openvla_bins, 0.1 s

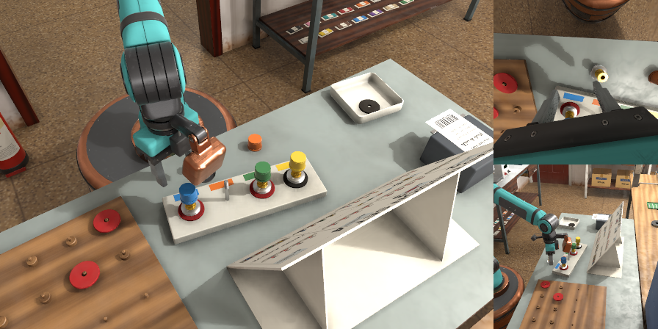R -136 7 781, 2 64 76, 67 -58 47, 64. Camera 664, -1 -65 -76

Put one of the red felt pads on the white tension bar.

111 137 122 129 125 125 148
